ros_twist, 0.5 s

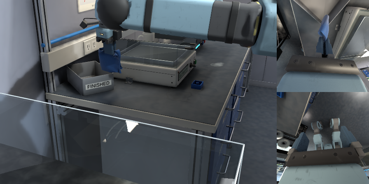R 510 -19 250, 0 0 -100, 0 -100 0, 94. L 711 537 181, 19 -8 -98, 63 -75 18, 4. Camera -410 851 499, 86 -33 -39, -36 -93 0

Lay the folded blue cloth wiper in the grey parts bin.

right_twist: {linear: {x: 0.000, y: 0.000, z: 0.000}, angular: {x: 0.00, y: 0.00, z: 0.00}}
right_gripper: {position: 0.094}
left_twist: {linear: {x: 0.114, y: 0.094, z: 0.009}, angular: {x: -0.18, y: -0.12, z: 1.17}}
left_gripper: {position: 0.000}
